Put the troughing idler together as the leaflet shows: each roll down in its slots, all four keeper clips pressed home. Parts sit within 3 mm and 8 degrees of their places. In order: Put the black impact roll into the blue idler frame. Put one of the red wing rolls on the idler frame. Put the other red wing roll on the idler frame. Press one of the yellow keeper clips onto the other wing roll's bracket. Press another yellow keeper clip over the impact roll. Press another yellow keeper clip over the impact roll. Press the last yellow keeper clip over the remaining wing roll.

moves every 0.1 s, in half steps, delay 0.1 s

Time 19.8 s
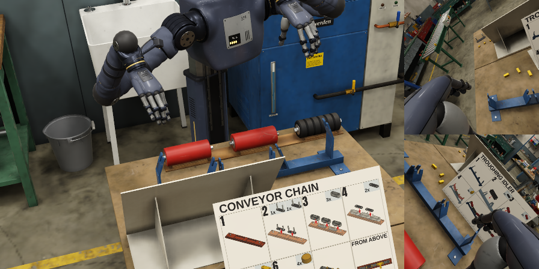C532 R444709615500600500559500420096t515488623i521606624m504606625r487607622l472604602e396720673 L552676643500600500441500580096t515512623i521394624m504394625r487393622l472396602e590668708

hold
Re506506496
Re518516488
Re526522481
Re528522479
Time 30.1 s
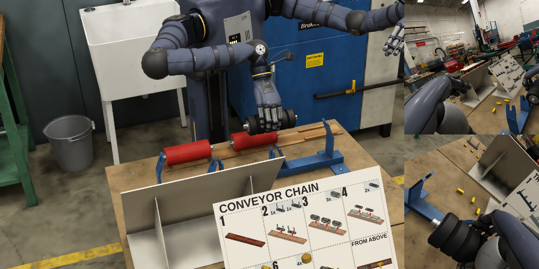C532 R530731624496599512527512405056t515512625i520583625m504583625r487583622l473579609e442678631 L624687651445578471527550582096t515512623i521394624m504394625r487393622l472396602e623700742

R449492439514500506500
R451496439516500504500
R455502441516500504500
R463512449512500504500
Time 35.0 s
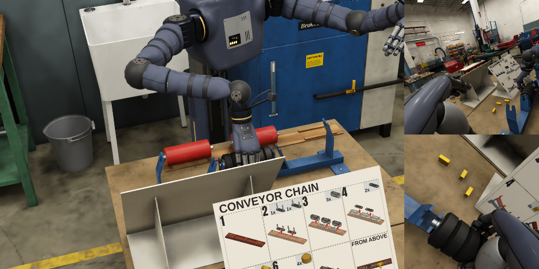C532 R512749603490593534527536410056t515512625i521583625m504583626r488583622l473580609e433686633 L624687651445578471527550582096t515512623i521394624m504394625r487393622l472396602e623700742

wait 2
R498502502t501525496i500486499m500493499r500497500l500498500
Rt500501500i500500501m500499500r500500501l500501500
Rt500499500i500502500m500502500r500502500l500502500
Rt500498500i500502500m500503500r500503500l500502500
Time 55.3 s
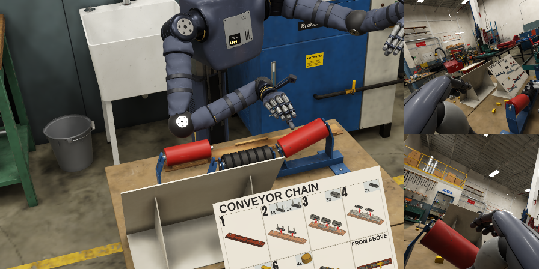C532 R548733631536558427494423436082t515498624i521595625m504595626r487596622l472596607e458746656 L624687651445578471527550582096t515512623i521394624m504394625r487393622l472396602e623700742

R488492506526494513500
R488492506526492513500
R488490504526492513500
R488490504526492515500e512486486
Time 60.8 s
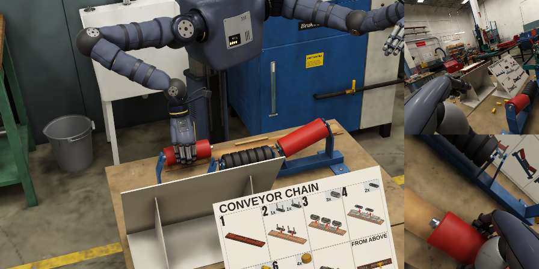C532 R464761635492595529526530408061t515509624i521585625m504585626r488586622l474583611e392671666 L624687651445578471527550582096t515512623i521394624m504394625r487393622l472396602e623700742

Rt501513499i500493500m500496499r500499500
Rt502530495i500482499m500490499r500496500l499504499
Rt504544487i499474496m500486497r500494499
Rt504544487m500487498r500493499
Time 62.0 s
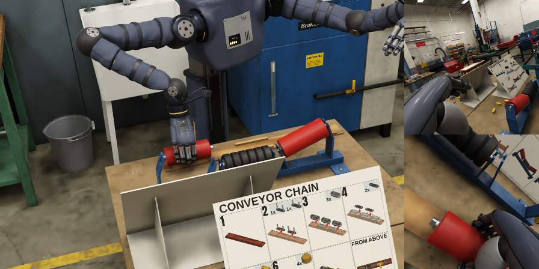C532 R464761636491595530526531408056t516513625i521584625m504584625r488585622l472589609e392671667 L624687651445578471527550582096t515512623i521394624m504394625r487393622l472396602e623700742

R502450502492500498500
R504436496488500498500
R504436490484498500500
R504446482482498502500
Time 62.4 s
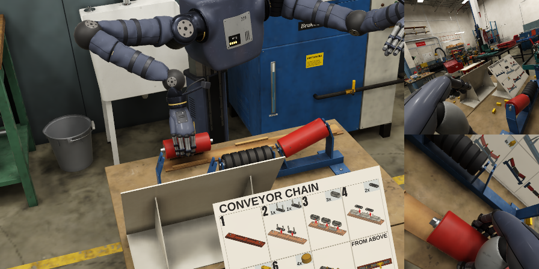C532 R464750635493597522526523406056t516513625i521584625m504584625r488584622l472589609e391664672 L624687651445578471527550582096t515512623i521394624m504394625r487393622l472396602e623700742

R503458474478498505500
R505464468476496507500e498514496
R505468466476496509500
R505470464474498509500
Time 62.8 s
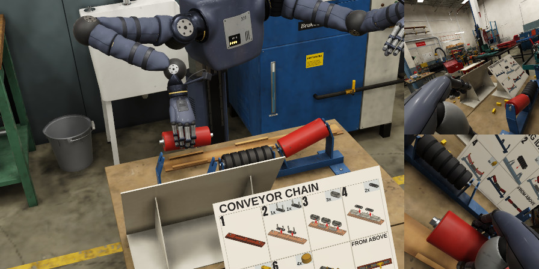C532 R465742628488599506528509404056t516513625i521584625m504584625r488584622l472589609e390666672 L624687651445578471527550582096t515512623i521394624m504394625r487393622l472396602e623700742

R505470466474498509500
R505470468474496509500t501545485r500493499
R505470470474496509500
R507472470474496507500
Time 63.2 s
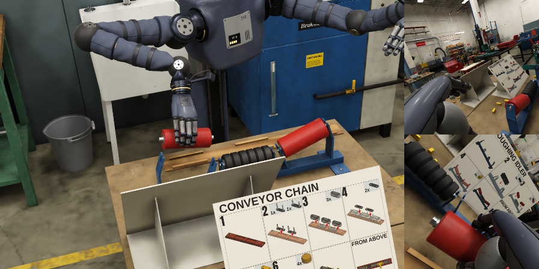C532 R465737619482597486530492405056t517513625i521584625m504584625r488584622l472589609e391669669 L624687651445578471527550582096t515512623i521394624m504394625r487393622l472396602e623700742

R509474470474496505500
R509476472474494501500
R509480474474492499500
R509480476474492499500
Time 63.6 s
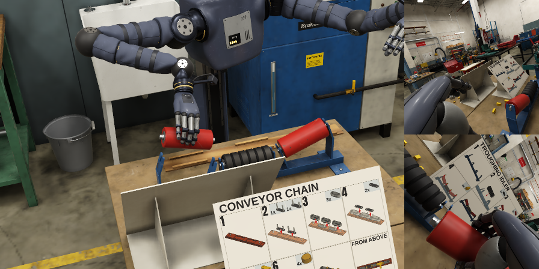C532 R467732611481592467534474409056t517512625i521584625m504584625r487584622l472589609e392671667 L624687651445578471527550582096t515512623i521394624m504394625r487393622l472396602e623700742

R509480476474492497500
R509480474474492497500
R509480472474492499500
R509482470476492499500
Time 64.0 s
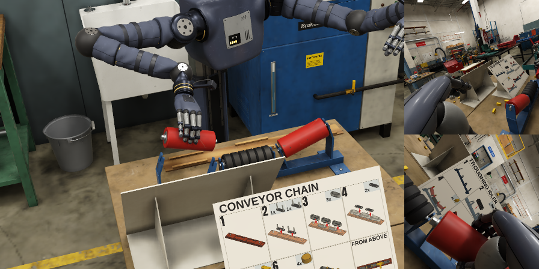C532 R469728604485584448539457418056t517512625i521583625m504584625r487583622l472589609e392672666 L624687651445578471527550582096t515512623i521394624m504394625r487393622l472396602e623700742

R509486468480494496500t500546485i499475496
R509496468486496498500
R505506470492498500500
R499512476496498500500
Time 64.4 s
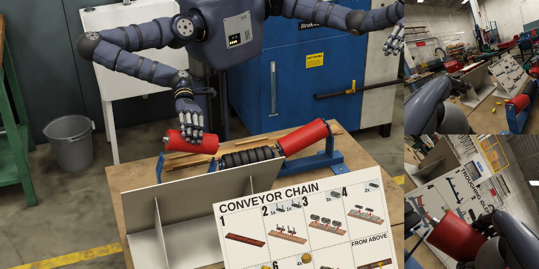C532 R471728596488577438541447426056t516512625i521583625m504583625r487583622l472589609e393676664 L624687651445578471527550582096t515512623i521394624m504394625r487393622l472396602e623700742

R496516486
R494514494
R494510500
R498504502t499546485m501487498
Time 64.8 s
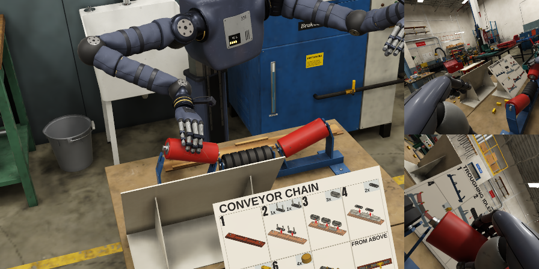C532 R470732593489577437542446427056t516512625i521583625m504583625r487583622l472589609e393678663 L624687651445578471527550582096t515512623i521394624m504394625r487393622l472396602e623700742

R500498502
hold
hold
hold
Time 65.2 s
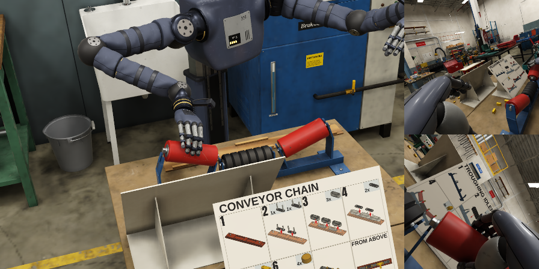C532 R470733593489577437542446427056t515512625i521583625m504584625r487584622l472589609e393678663 L624687651445578471527550582096t515512623i521394624m504394625r487393622l472396602e623700742

R500494504
hold
R500492506
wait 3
R500498502
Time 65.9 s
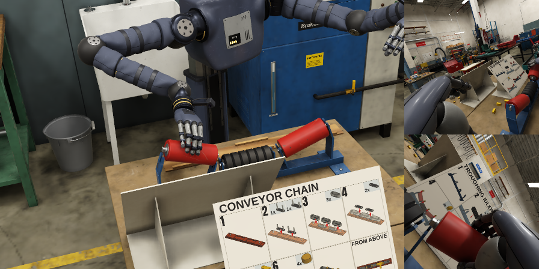C532 R470732593489577437542446427056t515512625i521583625m504584625r487584622l472589609e393677663 L624687651445578471527550582096t515512623i521394624m504394625r487393622l472396602e623700742

R500502502
R498504500
R496504498
R496502500502500498500
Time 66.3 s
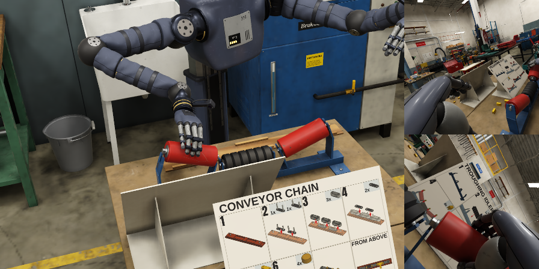C532 R470734592489577437542446427056t515512625i521583625m504584625r487584622l472589609e393678663 L624687651445578471527550582096t515512623i521394624m504394625r487393622l472396602e623700742

R498500502
hold
R500496502
hold
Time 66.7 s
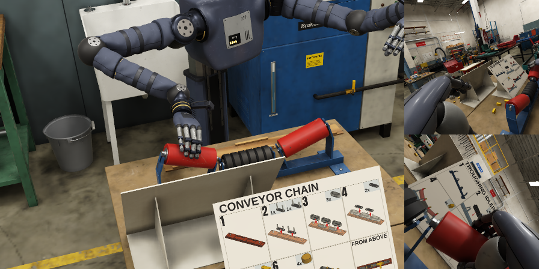C532 R469735592489577437541446426056t515512625i521583625m504584625r487584622l472589609e393678663 L624687651445578471527550582096t515512623i521394624m504394625r487393622l472396602e623700742

hold
R500496506
R500496506500498502500
R500498504
R498498502
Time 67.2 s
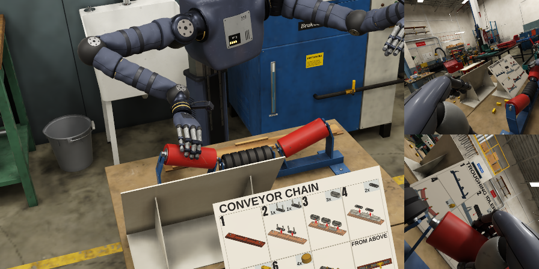C532 R469736592489577438542447427056t515512625i521583625m504584625r487584622l472589609e393678663 L624687651445578471527550582096t515512623i521394624m504394625r487393622l472396602e623700742

R498500504
R498500504
R498500504
R498500502
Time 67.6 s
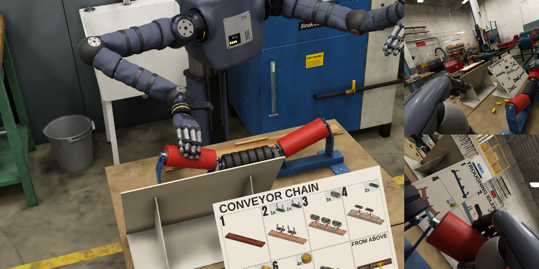C532 R469737592490577437542446427056t515512625i521584625m504584626r487584622l472589609e393678663 L624687651445578471527550582096t515512623i521394624m504394625r487393622l472396602e623700742

hold
hold
hold
R500496504
R500500502
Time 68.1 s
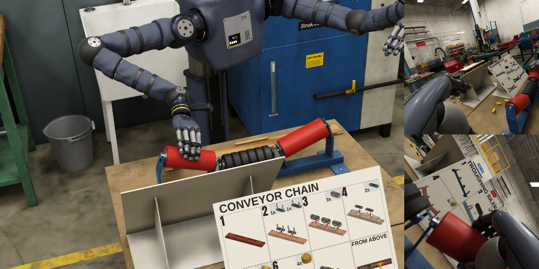C532 R468737592489577438542447427056t515512625i521583625m504584626r487584622l472589609e393678663 L624687651445578471527550582096t515512623i521394624m504394625r487393622l472396602e623700742

R498504502
R496506502
R496506502
R496504502
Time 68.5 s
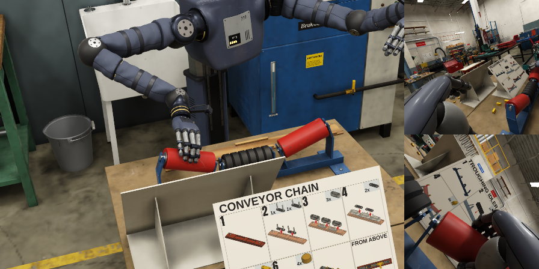C532 R468739592489577438542447427056t515512625i521583625m504584626r487584622l472589609e393678663 L624687651445578471527550582096t515512623i521394624m504394625r487393622l472396602e623700742

R498502502
R498500502
hold
hold
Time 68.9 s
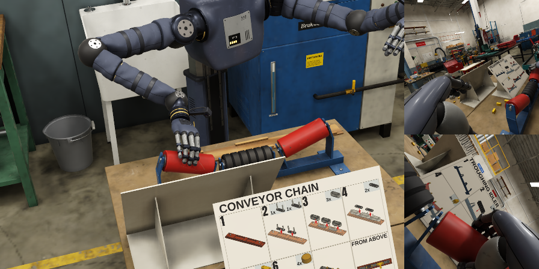C532 R467741592490577437542446427056t515512625i521583625m504584626r487584622l472589609e394679663 L624687651445578471527550582096t515512623i521394624m504394625r487393622l472396602e623700742

R498500502t499524496i500487499m500493499r500497500
Rt501500500i500499500m500499500r500499500
Rt500499500i500501500m500501500r500501500l500501500
Rt500498500i500503500m500503500r500503500l500503499
Rt499498500i500504500m500504500r500504500l500504498
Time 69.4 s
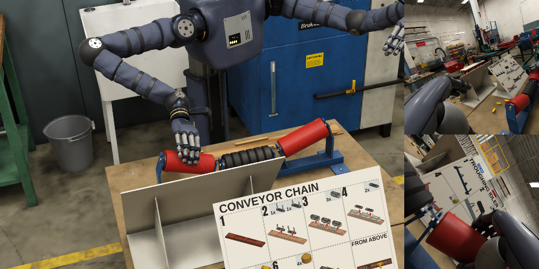C532 R467740592489577437542446427061t515509625i521586625m504586626r487585622l473589609e394679663 L625687651445578471527550582096t515512623i521394624m504394625r487393622l472396602e623700743

R500502502t500491499i500508500m500508500r500508500l500508497
Rt500486499i500513500m500513500r500513500l500508497
Rt500490500i500508500m500509500r500509500l500508497
Rt500496500i500501499m500502499r500502500l499505498
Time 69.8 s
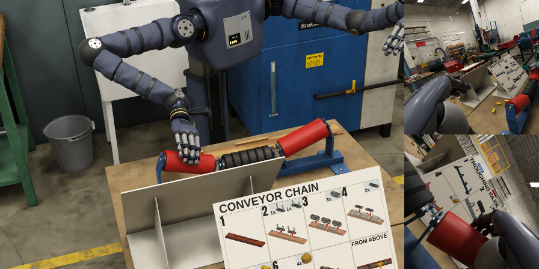C532 R467741592489577437542446427086t515497624i521598626m504598626r487598622l473597606e394679663 L624687651445578471527550582096t515512623i521394624m504394625r487393622l472396602e623700742

Ri500497500l499501499
Rt500501500m500498500l500498501
Rt500501500
hold
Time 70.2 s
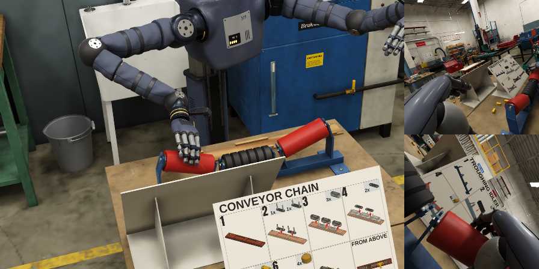C532 R467741592489577437542447427082t515498624i521595626m504596625r487596622l473597606e394679663 L624687651445578471527550582096t515512623i521394624m504394625r487393622l472396602e623700742

hold
hold
hold
R500500498
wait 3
R500490508
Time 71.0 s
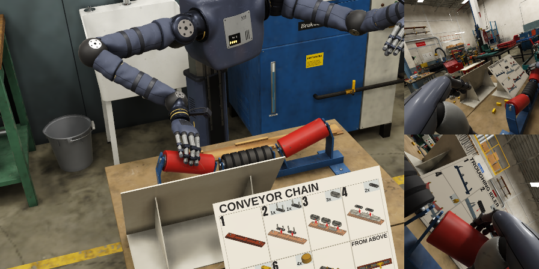C532 R467741591489577437542447427082t515498624i521595626m504596625r487596622l473597606e394679663 L624687651445578471527550582096t515512623i521394624m504394625r487393622l472396602e623700742

R502478518
R505464530
R505456536
R493454540506502498500
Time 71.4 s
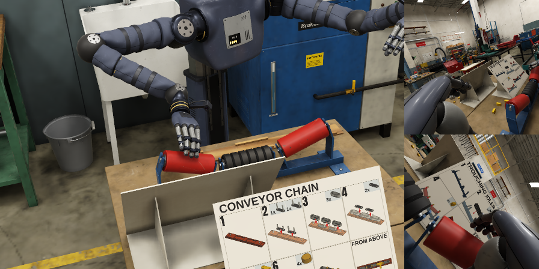C532 R468734597490577437542446427082t515498624i521595626m504596625r487596622l473597606e392674665 L624687651445578471527550582096t515512623i521394624m504394625r487393622l472396602e623700742

R477456539512504496500
R455464531518504494500
R435472524524504491500
R422476520528506489500
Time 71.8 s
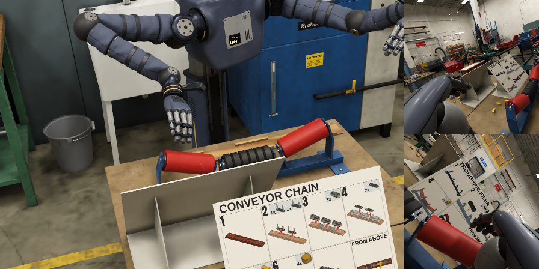C532 R459726605491585448538455419082t515498624i521595626m504596625r487596622l473597606e390655679 L624687651445578471527550582096t515512623i521394624m504394625r487393622l472396602e623700742

R418478516528508489500
R422480508528506489500
R426486500530502489500
R432494482528498489500
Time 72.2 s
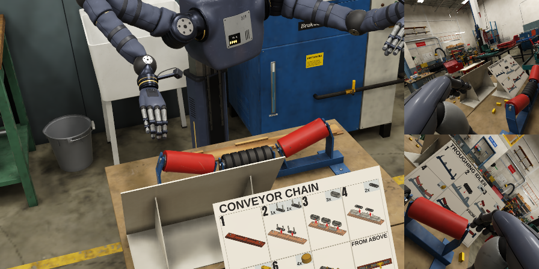C532 R442723608497595468531471410082t515498624i521595626m504596625r487596622l473597606e394638695 L624687651445578471527550582096t515512623i521394624m504394625r487393622l472396602e623700742

R437504461526492489500
R443512445526488489500
R444514435526486489500
R448518435524484489500
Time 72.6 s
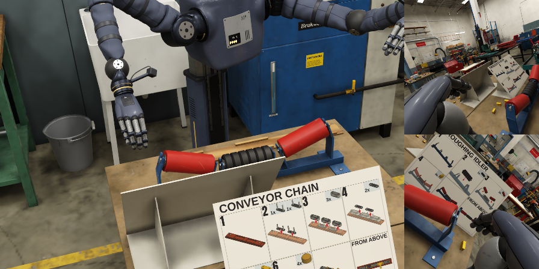C532 R428724597507599488536486408082t515498624i521595626m504596625r487596622l473597606e406629684 L624687651445578471527550582096t515512623i521394624m504394625r487393622l472396602e623700743

R453520437524484487500e530528411
R457522437522486489500
R465528437518488492500
R485542440512494496500
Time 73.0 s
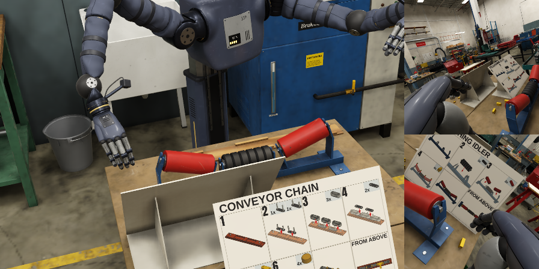C532 R420730584515599506546498411082t515498624i521595626m504596625r487596622l473597606e411638664 L624687651445578471527550582096t515512623i521394624m504394625r487393622l472396602e623700742

R503554444506498498500
R515552452
R517546458
R513540464
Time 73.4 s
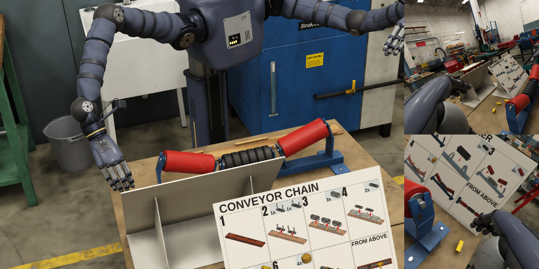C532 R422741573516598510547501412082t515498624i521595626m504596625r487596622l473597606e413651653 L624687651445578471527550582096t515512623i521394624m504394625r487393622l472396602e623700742

R511534470
R509526478
R506518486
hold
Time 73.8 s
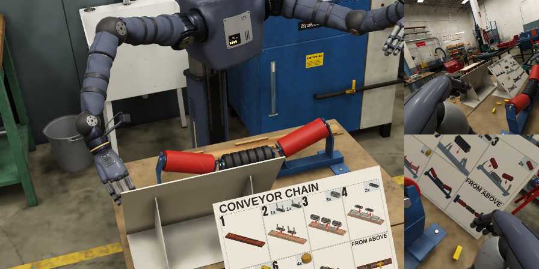C532 R423748568516598509547501412082t515498624i521595626m504596625r487596622l473597606e414658648 L624687651445578471527550582096t515512623i521394624m504394625r487393622l472396602e623700742

R500500498
hold
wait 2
Rt500499500i499502500m500494499r500498500
Rt500496500i497505500m500473491r500482497l500492503
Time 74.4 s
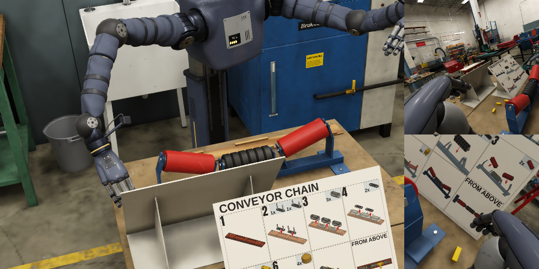C532 R423748567516598509547500412082t515498624i521595626m504595625r487596622l473597606e414658648 L624687651445578471527550582096t515512623i521394624m504394625r487393622l472396602e623700742

Rt500492500i495508499m501454470r501454481l503466502
Rt500491499i495507498m502458455r502449456l507445481
Rm502478461r503468451l505454456
Ri499502499m501494479r501490470l503480454
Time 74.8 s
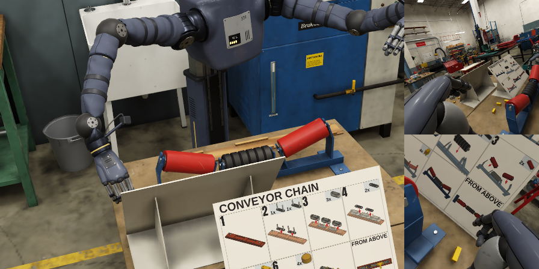C532 R423748567516598509547500412070t515489623i516603625m505546587r489543589l477548598e414658648 L624687651445578471527550582096t515512623i521394624m504394625r487393622l472396602e623700742

Rl500498476
Rr500500498l500501492
Rr500500498l500501497
hold
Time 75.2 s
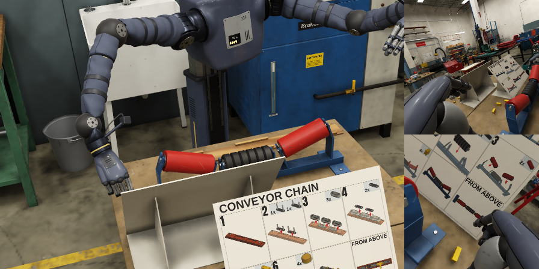C532 R423748567516598509547500412070t515488623i516603625m506543575r490540569l478539561e414658648 L624687651445578471527550582096t515512623i521394624m504394625r487393622l472396602e623700742

Rr500500498
Rr500500498
hold
Rr500500498
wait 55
R502510500t500510502i499494501
R502522500t500516502i499488501
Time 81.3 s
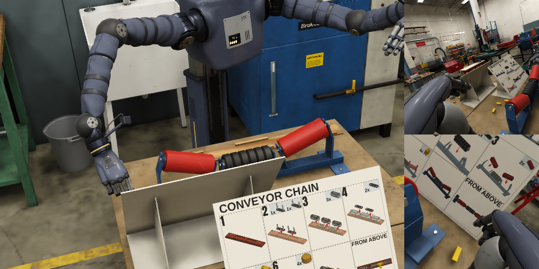C532 R423748567516598509547500412070t515488623i515603625m506543575r490540566l478539560e414659648 L624687651445578471527550582096t515512623i521394624m504394625r487393622l472396602e623700742

R500534502t500515501i500490500
R498544500t500510500i500494499
R500548500t500509499i500493499
R502546500498498502500t500511500i500489500
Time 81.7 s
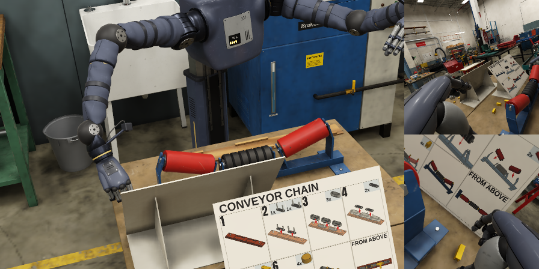C532 R423756567516598509547501412046t515506625i515590626m506543575r490540566l478539560e413665647 L624687651445578471527550582096t515512623i521394624m504394625r487393622l472396602e623700742

R500540500t500500499i500495500
R500534500t501511499i501490499m500500498r500501499l501500499
R500526500t500501500i500497500m500500499r500501500l501500500
R500518500t500503500
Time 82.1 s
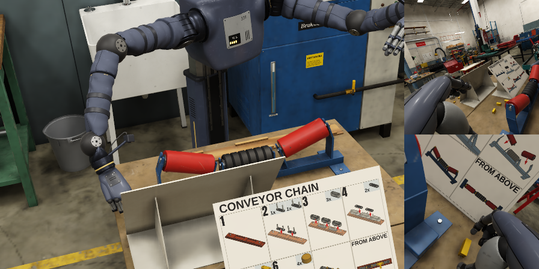C532 R424765567515599509548500412030t516515624i515578625m506543574r490540565l479540559e413671645 L624687651445578471527550582096t515512623i521394624m504394625r487393622l472396602e623700742

R502508500m500500501r500500501
hold
hold
hold
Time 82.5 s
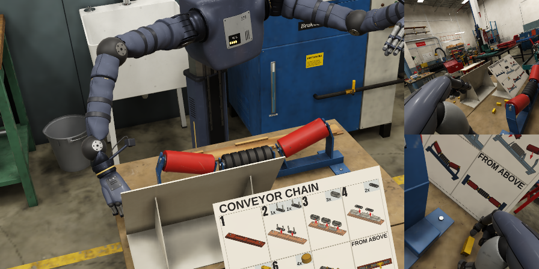C532 R424767567515599508548500412031t515515624i515579626m506543574r490540566l479539560e413672645 L624687651445578471527550582096t515512623i521394624m504394625r487393622l472396602e623700742

Rt500504500i500495500
Rt500505500
Ri500494500
Rt500504500i500494500
Rt500503500i500494500
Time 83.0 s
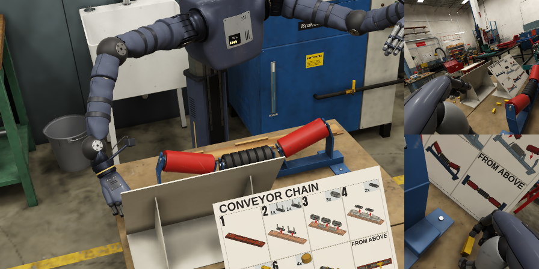C532 R424767567515599508548500412023t515520624i515573626m506543574r490540566l479539560e412672645 L624687651445578471527550582096t515512623i521394624m504394625r487393622l472396602e623700742

Rt500503500i500494500
Rt500504500i500494500
Ri500494500
Ri500496499
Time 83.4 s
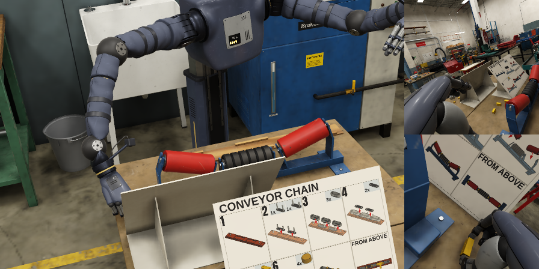C532 R424767567515599508548500412017t516523624i515567626m506543574r490540566l479539560e412672645 L624687651445578471527550582096t515512623i521394624m504394625r487393622l472396602e623700742

Rt500509498i501490497m500500498r500500498l500500498
Rt501515496i503484495m500500497r500500497
Rt501518496i503483495m500500497r500500497l501500497
Rt501518496i502482495m500500497r500500497
